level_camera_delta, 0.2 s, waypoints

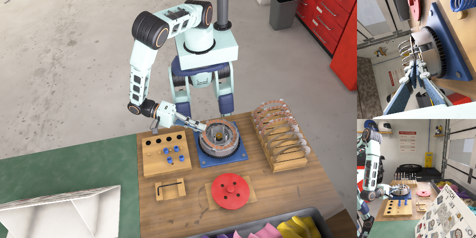R -15 810 600, 91 21 -37, -19 98 8, 2. Base. Camera 903, -10 77 62, 99 13 0

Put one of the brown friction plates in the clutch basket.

R500500500500500500498 B500500500
